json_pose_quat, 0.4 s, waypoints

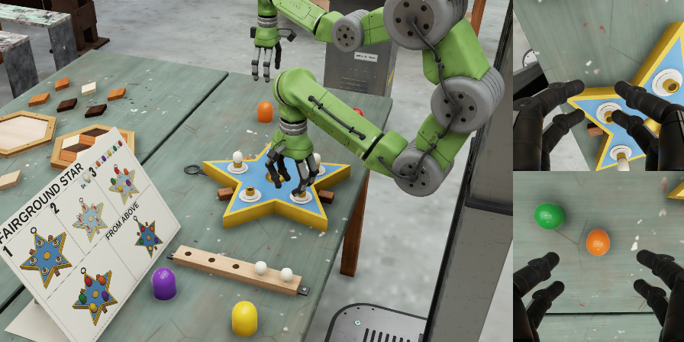R 559 -388 176, 0 0 -100, 0 100 0, 82, tips 18 -49 147, 18 49 147, -18 49 147, -18 -49 147. L 321 129 150, 0 -2 -100, 95 -30 0, 31, tips 18 24 146, 18 -23 146, -18 -23 146, -18 23 146. Base. Camera 30 1187 941, 28 -77 -57, -94 -34 0
{"right": {"position": [0.559, -0.388, 0.176], "rotation": [0.001, 0.000, -1.000, -0.001], "gripper": 0.082, "thumb": [0.018, -0.049, 0.147], "index": [0.018, 0.049, 0.147], "middle": [-0.018, 0.049, 0.147], "ring": [-0.018, -0.049, 0.147]}, "left": {"position": [0.321, 0.129, 0.150], "rotation": [0.006, 0.806, 0.592, -0.007], "gripper": 0.031, "thumb": [0.018, 0.024, 0.146], "index": [0.018, -0.023, 0.146], "middle": [-0.018, -0.023, 0.146], "ring": [-0.018, 0.023, 0.146]}, "base": [0.000, 0.000, 0.000]}

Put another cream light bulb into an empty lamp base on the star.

{"right": {"rotation": [0.001, 0.000, -1.000, 0.000]}, "left": {"position": [0.326, 0.205, 0.150], "rotation": [0.002, 0.567, 0.824, -0.001], "gripper": 0.029, "thumb": [0.018, 0.023, 0.147], "index": [0.018, -0.022, 0.147], "middle": [-0.018, -0.023, 0.147], "ring": [-0.018, 0.023, 0.147]}}
